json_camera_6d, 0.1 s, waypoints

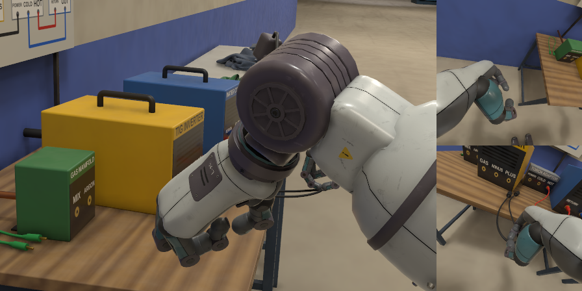R 274 120 1668, -10 99 7, -97 -11 23, 0, tips 24 48 135, 28 66 136, 8 56 78. L 7 107 711, 24 57 79, 93 -37 -2, 13, tips 24 -35 133, 26 -82 135, 9 -55 93. Base. Camera 1382, 5 -96 -27
{"right": {"position": [0.274, 0.120, 1.668], "rotation": [-0.236, 0.043, -0.971, -0.967, -0.113, 0.230], "gripper": 0.000, "thumb": [0.024, 0.048, 0.135], "index": [0.028, 0.066, 0.136], "middle": [0.008, 0.056, 0.078]}, "left": {"position": [0.007, 0.107, 0.711], "rotation": [-0.275, -0.739, 0.615, 0.930, -0.366, -0.024], "gripper": 0.013, "thumb": [0.024, -0.035, 0.133], "index": [0.026, -0.082, 0.135], "middle": [0.009, -0.055, 0.093]}, "base": [0.000, 0.000, 0.000]}

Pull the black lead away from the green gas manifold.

{"right": {"position": [0.278, 0.118, 1.674], "rotation": [-0.289, 0.037, -0.957, -0.951, -0.126, 0.283], "gripper": 0.000, "thumb": [0.028, 0.070, 0.120], "index": [0.032, 0.046, 0.123], "middle": [0.008, 0.055, 0.078]}, "left": {"position": [0.007, 0.107, 0.711], "rotation": [-0.275, -0.739, 0.615, 0.930, -0.366, -0.024], "gripper": 0.013, "thumb": [0.023, -0.034, 0.134], "index": [0.026, -0.082, 0.136], "middle": [0.009, -0.055, 0.093]}, "base": [0.000, 0.000, 0.000]}
